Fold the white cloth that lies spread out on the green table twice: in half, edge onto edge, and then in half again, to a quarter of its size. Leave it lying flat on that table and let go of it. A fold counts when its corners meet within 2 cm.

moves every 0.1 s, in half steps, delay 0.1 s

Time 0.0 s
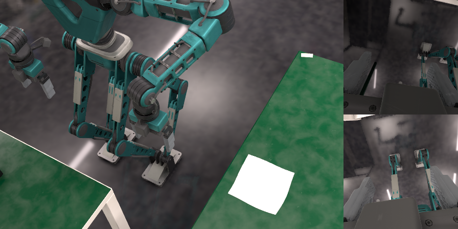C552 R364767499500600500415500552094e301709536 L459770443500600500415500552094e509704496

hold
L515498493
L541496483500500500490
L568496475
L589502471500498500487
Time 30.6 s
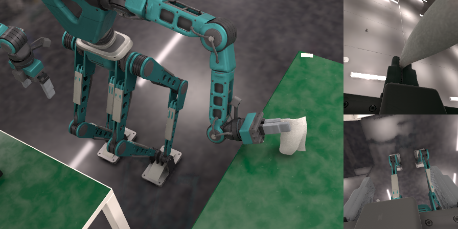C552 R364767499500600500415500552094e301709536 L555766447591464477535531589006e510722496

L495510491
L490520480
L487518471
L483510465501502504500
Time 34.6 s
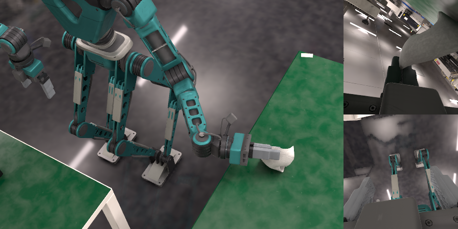C552 R364767499500600500415500552094e301709536 L546777431598500478519542589006e476780515

L498442528501490483500
L499444532503486474500
L500454534504482472500
L498464534502480470500
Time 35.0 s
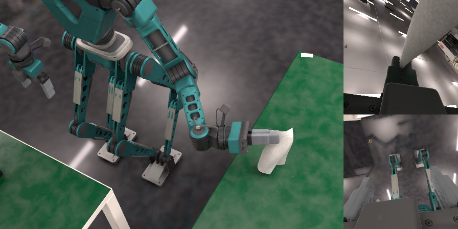C552 R364767499500600500415500552094e301709536 L546765438598486487518538591006e477780517

L498474534502482470500
L498480536502482472500
L498484540502482472500
L495488547502482470500
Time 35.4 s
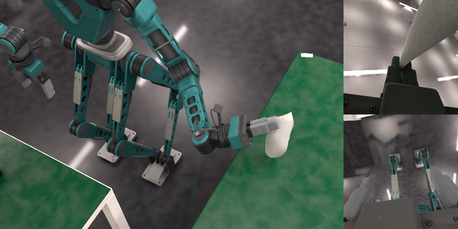C552 R364767499500600500415500552094e301709536 L545759446593464500512533594006e480779518

L496494556503484474500
L498500561503490482500
L497504559502494491500
L496506549
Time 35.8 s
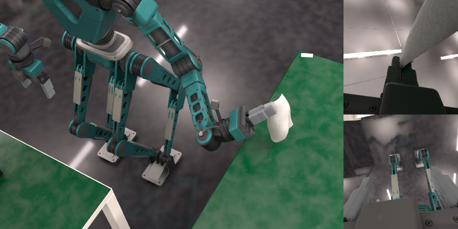C552 R364767499500600500415500552094e301709536 L544758459586449508509529595006e482779525

L499506532499498498500
L500504515
hold
hold
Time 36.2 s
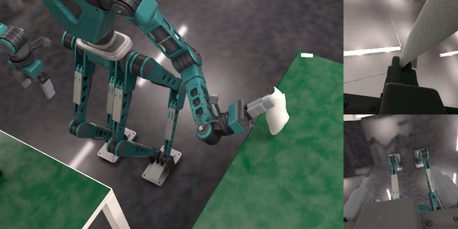C552 R364767499500600500415500553094e301709536 L544759464585448509508530595006e482780531

hold
hold
hold
hold
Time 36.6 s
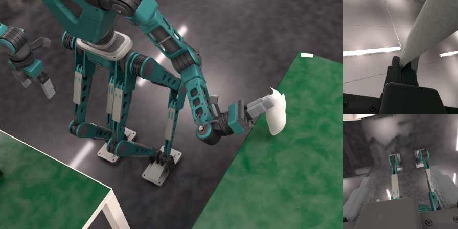C552 R364767499500600500415500552094e301709536 L544759464585448509508530595006e482780531

hold
hold
hold
hold
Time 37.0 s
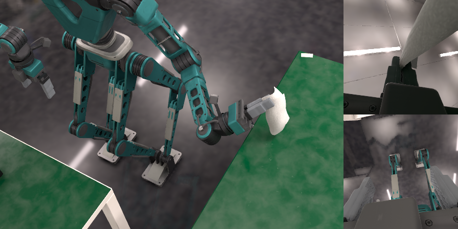C552 R364767499500600500415500552094e301709536 L544759464585448509508530595006e482780531

hold
hold
hold
hold
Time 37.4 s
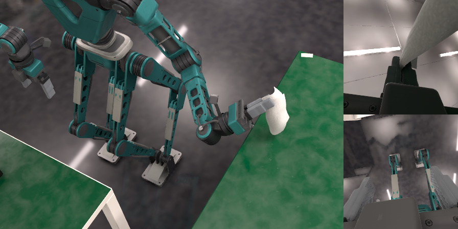C552 R364767499500600500415500552094e301709536 L544759464585448509508530595006e482780531

hold
hold
hold
hold
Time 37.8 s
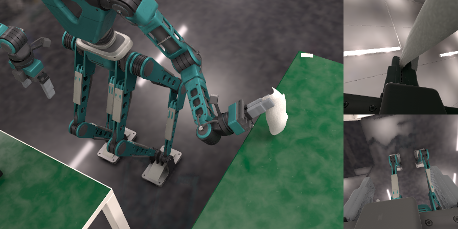C552 R364767499500600500415500552094e301709536 L544759464585448509508530595006e482780531

hold
L500516492500500508500
L501532481500500515500
L502534470501500516500
L502528460501500516500
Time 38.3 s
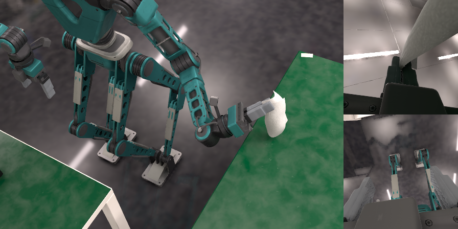C552 R364767499500600500415500552094e301709536 L544763462588453509506530595006e480781529

L501522456500500515500
L501520454500500513500
L501522454500500513500
L501526456498500515500
